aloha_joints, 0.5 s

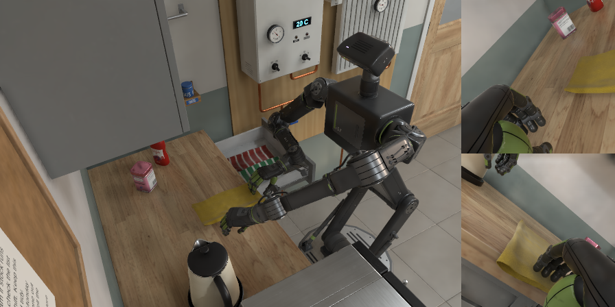R joints 26 39 -69 128 -30 -79 78, 440 -111 908, 54 0 -84, 84 -1 54, 50, tips 15 14 124, 21 79 125, 4 79 125, -13 79 122, -27 81 109. L joints 111 22 -142 74 1 12 118, 648 89 1005, 18 -17 -97, -69 68 -25, 21, tips 15 -29 124, 21 -65 125, 4 -65 125, -12 -65 122, -28 -68 109. Torso joints 462. Base. Camera 939 859 2002, -29 -73 -62, -89 44 -9
[1.942, 0.382, -2.473, 1.291, 0.016, 0.208, 2.056, 0.22, 0.015, -0.029, 0.124, 0.021, -0.065, 0.125, 0.004, -0.065, 0.125, -0.012, -0.065, 0.122, -0.028, -0.068, 0.109, 0.446, 0.684, -1.196, 2.237, -0.516, -1.382, 1.355, 0.52, 0.015, 0.014, 0.124, 0.021, 0.079, 0.125, 0.004, 0.079, 0.125, -0.013, 0.079, 0.122, -0.027, 0.081, 0.109, 0.462, 0.000, 0.000, 0.000]

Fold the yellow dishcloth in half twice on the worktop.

[1.942, 0.382, -2.473, 1.290, 0.016, 0.209, 2.056, 0.22, 0.015, -0.029, 0.124, 0.021, -0.065, 0.125, 0.004, -0.065, 0.125, -0.012, -0.066, 0.122, -0.027, -0.067, 0.109, 0.381, 0.680, -1.238, 2.161, -0.795, -1.307, 1.478, 0.35, 0.016, 0.026, 0.123, 0.021, 0.072, 0.125, 0.004, 0.076, 0.125, -0.013, 0.072, 0.122, -0.027, 0.073, 0.109, 0.462, 0.000, 0.000, 0.000]
